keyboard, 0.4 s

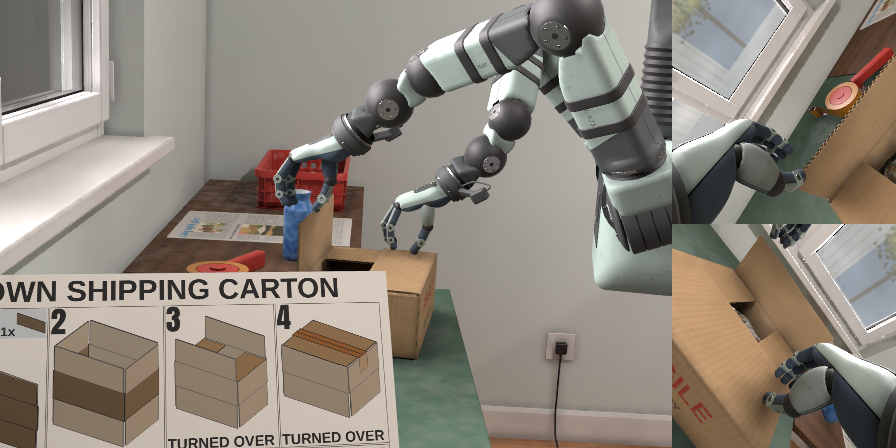R 132 393 1635, -17 98 1, -98 -18 6, 22, tips 13 22 105, 17 56 105, 3 57 105, -11 57 102. L -36 292 1467, -17 98 4, 95 17 -27, 25, tips 13 -20 104, 17 -56 104, 4 -59 104, -11 -61 102. Base. Camera 1274, 1 22 98, 100 -4 0

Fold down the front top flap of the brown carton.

R> z12 thumb -1 1 0 L> d2 f14 i1 z5 thumb -1 4 1 index 1 -5 2 middle 0 -2 1
